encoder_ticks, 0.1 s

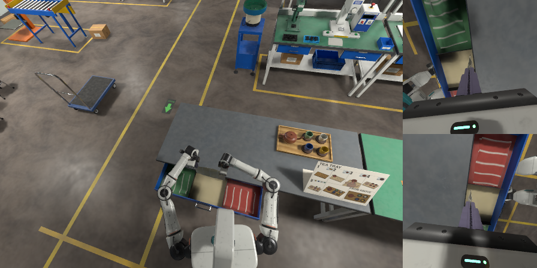R joints 105 18 -90 76 -77 95 -12, 515 -63 972, 2 5 -100, -95 32 0, 3. L joints 105 18 -97 55 -74 95 -71, 586 140 963, -2 -4 -100, 95 -32 0, 3. Torso joints 283. Base. Camera 70 21 2284, 52 4 -85, -5 -100 -8
3243,2254,1022,2915,1177,3130,1909,3,3245,2250,943,2677,1205,3134,1236,3,283,0,0,2048

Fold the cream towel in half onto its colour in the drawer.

3228,2261,1018,2926,1168,3113,1913,2,3233,2255,941,2688,1198,3119,1237,1,283,0,0,2048
